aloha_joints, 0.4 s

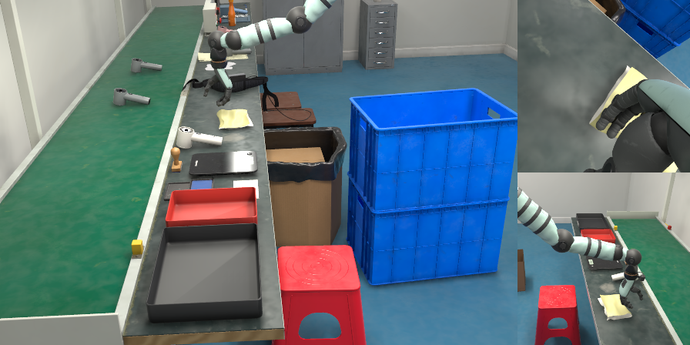R joints 0 38 46 28 -83 148, 606 -64 85, 61 -1 -80, -79 -9 -60, 46, tips 15 16 124, 23 77 125, 5 77 126, -13 77 122, -34 77 109. Torso joints 365. Base. Camera 463 2209 792, -1 -91 -42, -100 3 -4
[0.000, 0.664, 0.802, 0.491, -1.445, 2.590, 0.48, 0.015, 0.016, 0.124, 0.023, 0.077, 0.125, 0.005, 0.077, 0.126, -0.013, 0.077, 0.122, -0.034, 0.077, 0.109, 0.365, 0.000, 0.000, 0.000]

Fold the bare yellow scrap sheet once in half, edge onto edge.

[0.003, 0.668, 0.778, 0.440, -1.426, 2.638, 0.48, 0.015, 0.016, 0.124, 0.023, 0.077, 0.125, 0.005, 0.077, 0.126, -0.014, 0.077, 0.122, -0.034, 0.077, 0.109, 0.365, 0.000, 0.000, 0.000]
